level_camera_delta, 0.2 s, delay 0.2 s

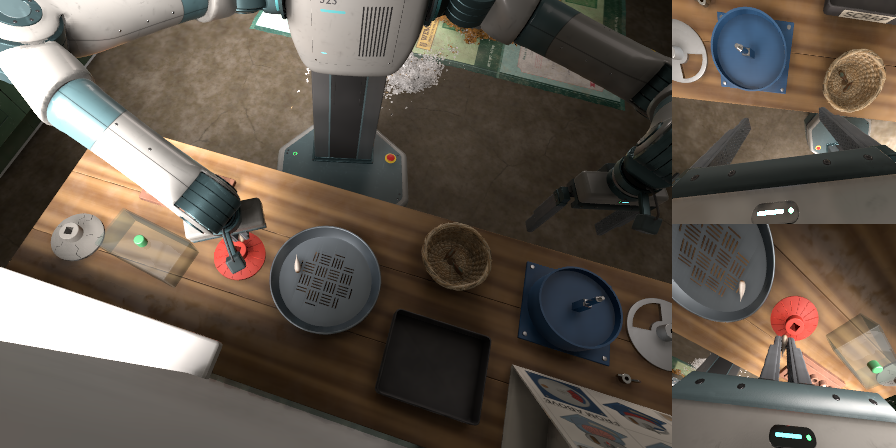R -180 752 307, -5 97 22, -97 1 -23, 11. L 471 692 307, 0 100 0, -100 0 4, 128. Base. Camera 851, 2 91 40, 100 -2 0

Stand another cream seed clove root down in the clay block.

R412496571540487512496 L500500500500500500500 B500500500
